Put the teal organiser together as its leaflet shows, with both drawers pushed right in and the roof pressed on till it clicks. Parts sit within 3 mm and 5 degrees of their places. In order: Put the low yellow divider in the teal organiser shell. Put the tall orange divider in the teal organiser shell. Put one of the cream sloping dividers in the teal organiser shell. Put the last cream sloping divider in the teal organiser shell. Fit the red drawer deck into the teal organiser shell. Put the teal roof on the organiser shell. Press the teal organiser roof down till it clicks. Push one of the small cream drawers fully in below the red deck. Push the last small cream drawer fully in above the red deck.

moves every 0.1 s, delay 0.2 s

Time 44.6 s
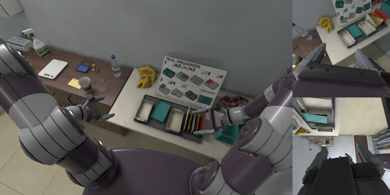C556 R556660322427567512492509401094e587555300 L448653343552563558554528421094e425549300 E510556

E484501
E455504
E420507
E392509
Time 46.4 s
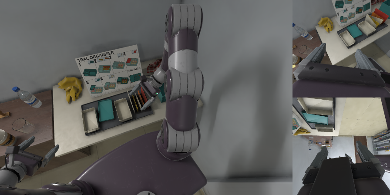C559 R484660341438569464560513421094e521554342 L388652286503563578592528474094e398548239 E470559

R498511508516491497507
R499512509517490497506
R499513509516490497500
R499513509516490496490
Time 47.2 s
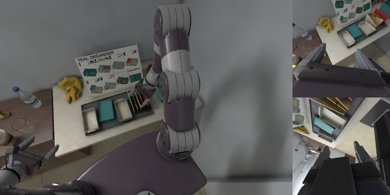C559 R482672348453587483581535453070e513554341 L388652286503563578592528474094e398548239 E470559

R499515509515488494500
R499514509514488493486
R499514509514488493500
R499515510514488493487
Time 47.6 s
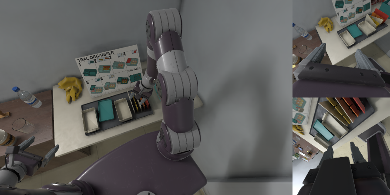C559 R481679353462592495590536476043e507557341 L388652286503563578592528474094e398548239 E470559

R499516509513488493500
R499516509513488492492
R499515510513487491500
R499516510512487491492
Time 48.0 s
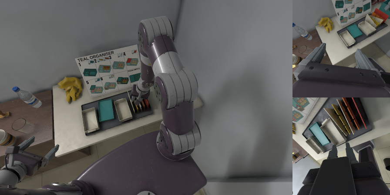C559 R480686357472596507596528499022e503563339 L388652286503563578592528474094e398548239 E470559

R499516510512488491500
R499517509512488491497
R499516509511488491500
R499515508509489491500
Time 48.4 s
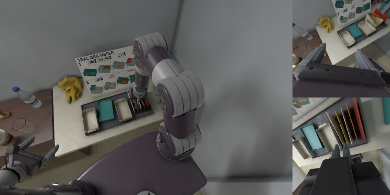C559 R480694361482597519597514521011e500572330 L388652286503563578593528474094e398548239 E470559

R499511506507491493500
R499507505506494495500
R500503503
hold
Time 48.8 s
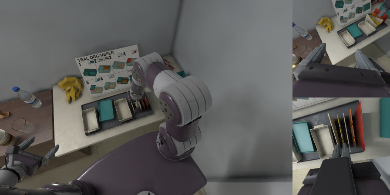C559 R479699364489596527594501534011e500581322 L388652286503563578593528474094e398548239 E470559

hold
R501499500
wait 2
R501499499
hold
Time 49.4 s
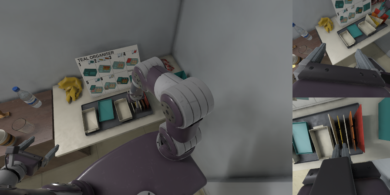C559 R479700364490595528594500535011e501582322 L388652286503563578593528474094e398548239 E470559

R502499499
hold
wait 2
R499508503
R498517507500499500500
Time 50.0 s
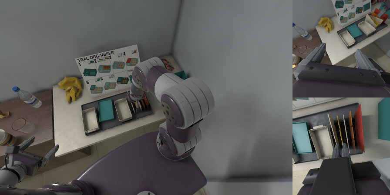C559 R479699364490595528594500535011e501582322 L388652286503563578592528474094e398548239 E470559

R498523510
R498525511
R498523509
R499520507
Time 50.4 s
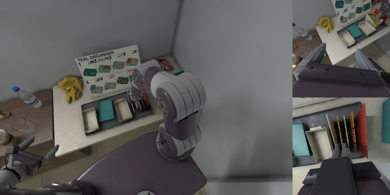C559 R478709368490596527594500535011e499590326 L388652286503563578593528474094e398548239 E470559

R499517506
R499514505
R500508503
hold
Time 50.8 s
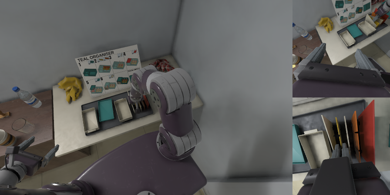C559 R477717370490596527594500535011e498598328 L388652286503563578592528474094e398548239 E470559

hold
R501499499500500500489
hold
hold
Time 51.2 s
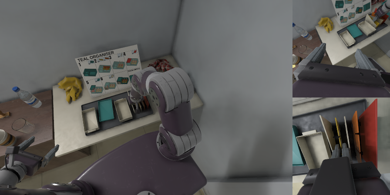C559 R477717371489596528594500535002e498599329 L388652286503563578592528474094e398548239 E470559

hold
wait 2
R501490499
R501479499
R500469499
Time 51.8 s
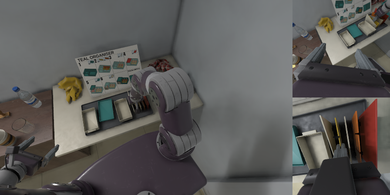C559 R477717371490596528594500535002e498598328 L388652286503563578593528474094e398548239 E470559

R502464499
R507457502500503501500
R513454505500507502500
R522464508500512504500
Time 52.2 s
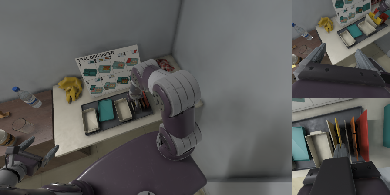C559 R478704371489595528594500535002e499584328 L388652286503563578593528474094e398548239 E470559

R530477512500516505500
R534486513500518505500
R534488514501518504500
R535491513500519504500
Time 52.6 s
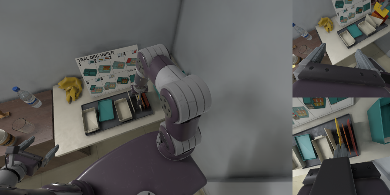C559 R487691375489595530598506517002e506573329 L388652286503563578593528474094e398548239 E470559

R535492513500519503500
R535493513500519502500
R535494514500519502500
R535496513499518503500
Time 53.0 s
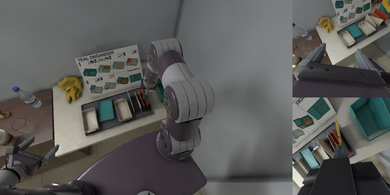C559 R501687381492594533599512490002e514570331 L388652286503563578592528474094e398548239 E470559

R535496513499518502500
R535497512499519501500
R534498512498519500500
R534499512498519499500
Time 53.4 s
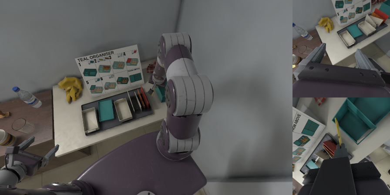C559 R515686386498594533592515464002e520569337 L388652286503563578592528474094e398548239 E470559

R534499511497519497500e511503511
R533500511497518497500
R532501511497518497500
R533502510497518497500
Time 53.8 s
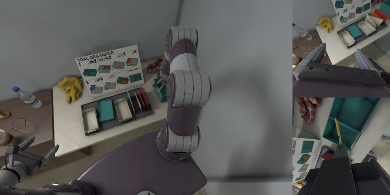C559 R529686391508596528579511440002e525569343 L388652286503563578592528474094e398548239 E470559

R533502511497518496500
R533504511497518496500
R533505511498518496500
R530506510499517497500
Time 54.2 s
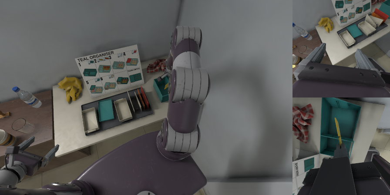C559 R543688396518596520561505421002e530574348 L388652286503563578592528474094e398548239 E470559

R527506508499516497500
R521505506499512497500
R515503505500508498500
R508501502500504499500
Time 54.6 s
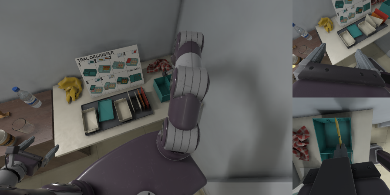C559 R555691400526596512540500408002e534580352 L388652286503563578592528474094e398548239 E470559

hold
hold
hold
hold
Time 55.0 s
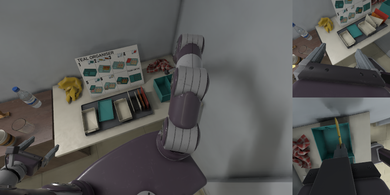C559 R558692401528596510535500406002e535582352 L388652286503563578592528474094e398548239 E470559

hold
R499499499
hold
hold
hold
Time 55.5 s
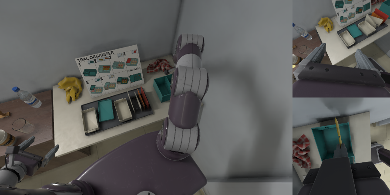C559 R558692401528596510535500406002e535582352 L388652286503563578592528474094e398548239 E470559

R499504502501500499500
R498510505
R498514504501500499500
R500515501
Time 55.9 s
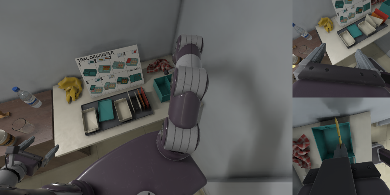C559 R557694402528595510535500406002e534584353 L388652286503563578592528474094e398548239 E470559

R500515499
R501514498
R500514498
R500514499
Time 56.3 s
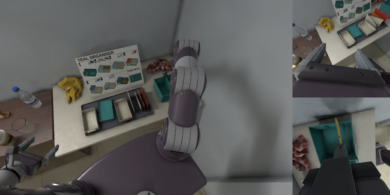C559 R557701403529595511535500406002e534590355 L388652286503563578592528474094e398548239 E470559

R500516500
R500518499
R500519499
R500519499
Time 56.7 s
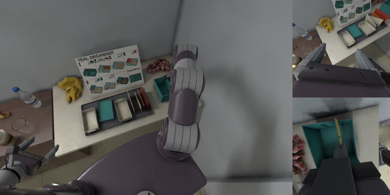C559 R557708403529595511535500406002e534596356 L388652286503563578592528474094e398548239 E470559

R500516499
R500513499
R500510499
R500507499
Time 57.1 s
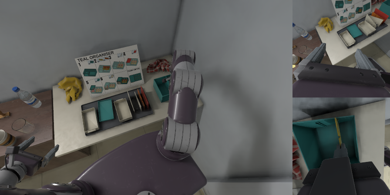C559 R557716403529595511535500406002e534603357 L388652286503563578592528474094e398548239 E470559

R500504499
hold
hold
hold
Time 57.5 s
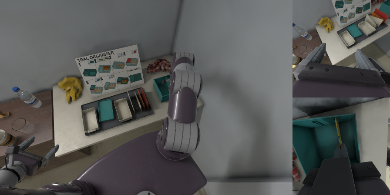C559 R557717403528595511535500406002e535605357 L388652286503563578592528474094e398548239 E470559

R500499499500500500500
hold
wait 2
R500499499500500500514
R500499499500500500508
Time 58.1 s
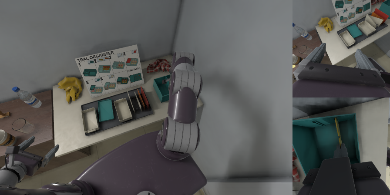C559 R557717403528595511535500406002e535605357 L388652286503563578592528474094e398548239 E470559

hold
hold
R499495499
R496487497
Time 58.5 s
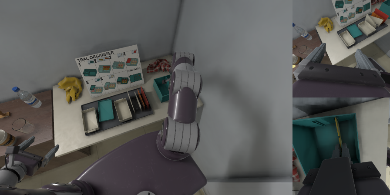C559 R557717403528595511535500406010e535605357 L388652286503563578592528474094e398548239 E470559

R493475496
R490464495500499500500
R485462493500496500500
R479471489498490501500
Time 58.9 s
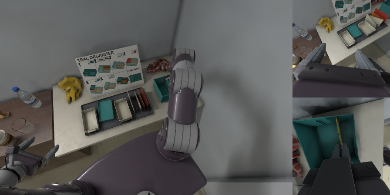C559 R554708401528595511536500407010e533596356 L388652286503563578592528474094e398548239 E470559

R474483486497484502500
R473491486497481503500
R473494486497481503500
R473496487497481502500
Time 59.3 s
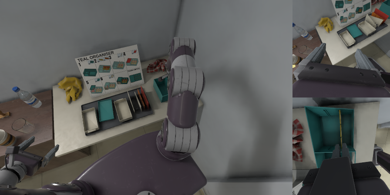C559 R545700397524596514554499416010e528584353 L388652286503563578592528474094e398548239 E470559

R473497486498481502500
R473498485498481502500
R473497485499481502500
R473498486499481502500
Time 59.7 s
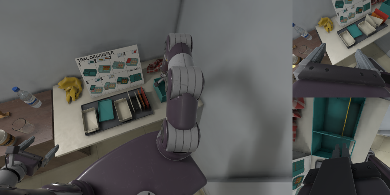C559 R534699392517597517575498433010e524580351 L388652286503563578592528474094e398548239 E470559

R474498486499481502500
R474499486499480501500
R474499486500480501500
R474499486501481501500
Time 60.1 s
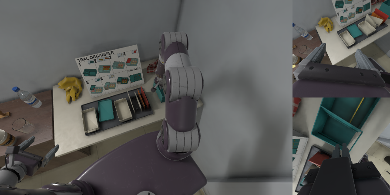C559 R522698386510597520590499457010e519577348 L388652286503563578592528474094e398548239 E470559

R473499486501481501500
R473500487501481501500
R474500487501481501500
R474500487502482501500
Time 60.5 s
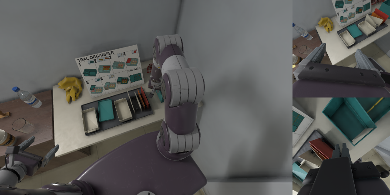C559 R511698381503597523599500484010e514577342 L388652286503563578592528474094e398548239 E470559

R474501486502481501500
R474502486502481500500
R475502487503482500500
R477502488503483501500
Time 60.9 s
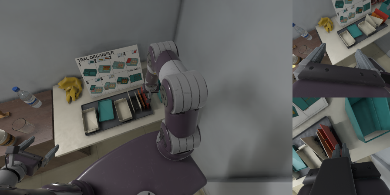C559 R500698376496597526599501512010e509578334 L388652286503563578592528474094e398548239 E470559

R480502489502485501500
R485502491502489500500
R490501495501493500500
hold
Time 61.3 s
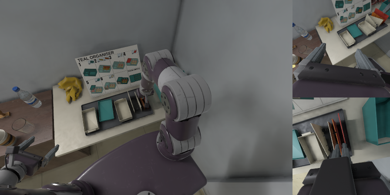C559 R491700371491596528595500532010e507581328 L388652286503563578592528474094e398548239 E470559

R500500498500499500500
hold
hold
R499509503
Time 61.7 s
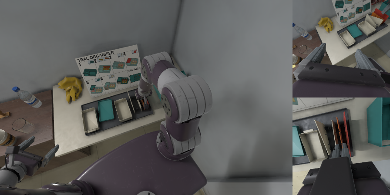C559 R490700371490595528594499535010e506581327 L388652286503563578592528474094e398548239 E470559

R498519506
R498524507500500501500
R498523507
R499521507
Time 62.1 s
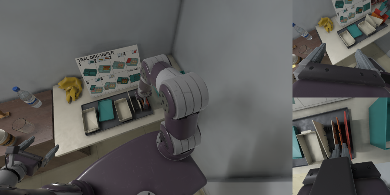C559 R489706373490596528594500535010e506588330 L388652286503563578593528474094e398548239 E470559

R499517505500500500500
R500509503
hold
hold
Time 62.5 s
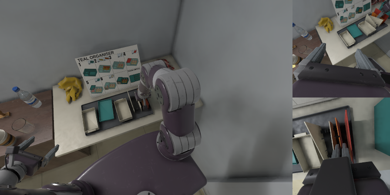C559 R488714375490596527594500535010e505595332 L388652286503563578592528474094e398548239 E470559

R500499499501500500490
hold
hold
hold
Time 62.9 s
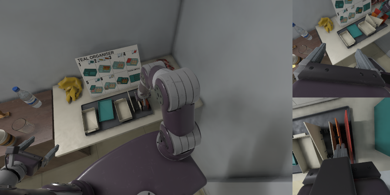C559 R488714375490595528594500535002e505595332 L388652286503563578592528474094e398548239 E470559

hold
hold
R501490499
R501479499
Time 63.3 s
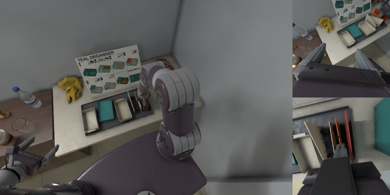C559 R488714375490595528594499535002e505595332 L388652286503563578592528474094e398548239 E470559

R500468500
R501462500
R503454501499502501500
R507451504499504501500
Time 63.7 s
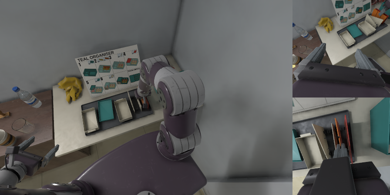C559 R488702375489595529594500535002e505584331 L388652286503563578592528474094e398548239 E470559

R515461509500510502500
R523475515501515503500
R528487518501518504500
R529493518501519504500
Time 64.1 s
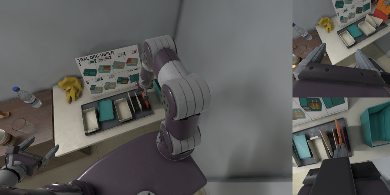C559 R494686379490595530597503523002e509569333 L388652286503563578593528474094e398548239 E470559

R529497518501519503500
R528497518501519503500
R528498517500519504500
R528498517500519504500
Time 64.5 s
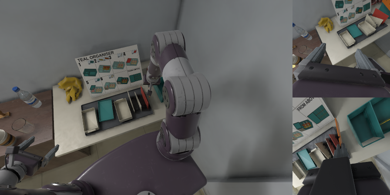C559 R505685386493594533600509495002e514568336 L388652286503563578592528474094e398548239 E470559

R528499517500519503500
R528500517500518503500
R528500516499518502500
R528499517498519501500
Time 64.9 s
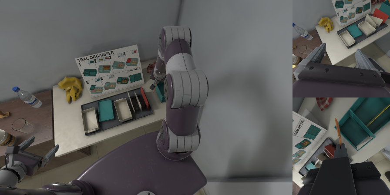C559 R517685394497594533594514469002e520568343 L388652286503563578592528474094e398548239 E470559

R527500517498519500500
R527501516498518499500
R527500516498518498500
R527499516497518497500
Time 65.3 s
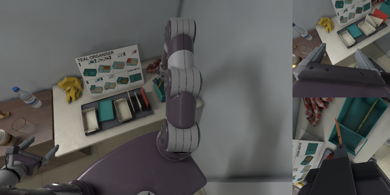C559 R528686400505595530582513444002e525568352 L388652286503563578592528474094e398548239 E470559

R526499516496518497500
R526500516497518497500
R526501516498518497500
R526501516499518496500
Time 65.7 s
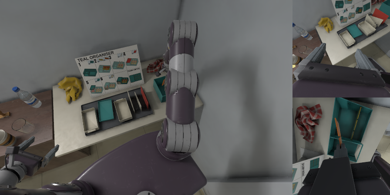C559 R539687407516596521564506424002e528573356 L388652286503563578592528474094e398548239 E470559

R525502516499517496500
R523501514499516497500
R518501511500513497500
R513500508501509497500
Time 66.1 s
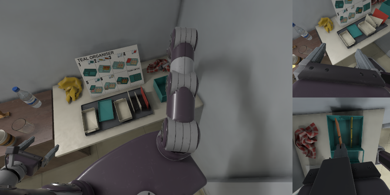C559 R549689412524596513543501410002e531582358 L388652286503563578592528474094e398548239 E470559

R507499504
hold
R500498500500500500500
hold
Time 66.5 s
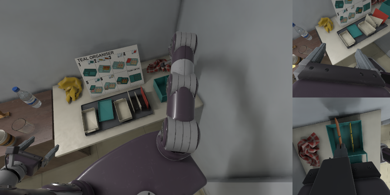C559 R553690415528595511536501407002e531585359 L388652286503563578592528474094e398548238 E470559

hold
R500505499
R500512499
R500516499
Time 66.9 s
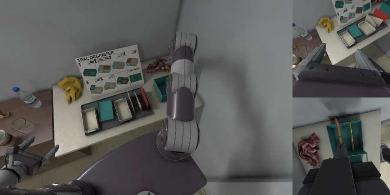C559 R553690415528595511535500406002e532586360 L388652286503563578592528474094e398548239 E470559

R500516499
R500516499
R500516499
R500517499
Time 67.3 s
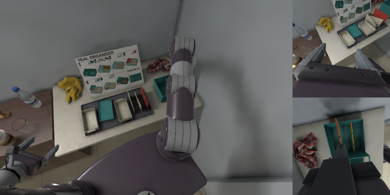C559 R553698415528596510535500406002e532592361 L388652286503563578592528474094e398548239 E470559

R500517500501500499500
R500519499
R500520499
R500518499
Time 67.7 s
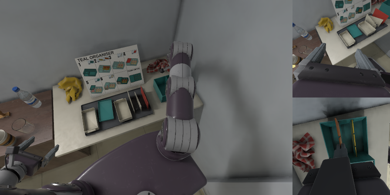C559 R553706415528595511535500406002e531599362 L388652286503563578592528474094e398548239 E470559

R500516499
R500512499
R500508500
R500504499
